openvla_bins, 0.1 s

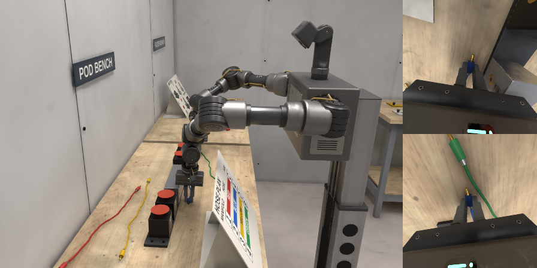R -22 104 1893, -1 95 33, 100 3 -6, 13. L -51 269 1413, -5 94 33, -100 -6 4, 13. Base. Camera 733, 0 -94 -33

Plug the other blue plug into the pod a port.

128 123 126 130 126 127 1 128 124 127 128 130 127 0 128 128 128
